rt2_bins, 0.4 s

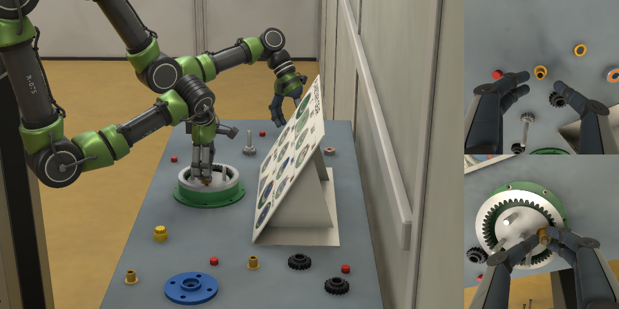R 391 100 72, 0 0 -100, -9 -100 0, 8, tips 0 -11 145, 12 15 146, -12 14 146. L 555 491 60, 0 0 -100, 82 -57 0, 36, tips 0 27 146, 12 -26 147, -12 -26 147. Base. Camera 748 -1570 852, -16 91 -39, 99 16 -2

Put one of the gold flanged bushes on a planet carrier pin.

0 128 128 125 128 128 128 255 128 128 128 128 128 128 128 128 128 128 128 128 128 128 128 183 128 128 128 128 128 128 128 128 128 128 128 128
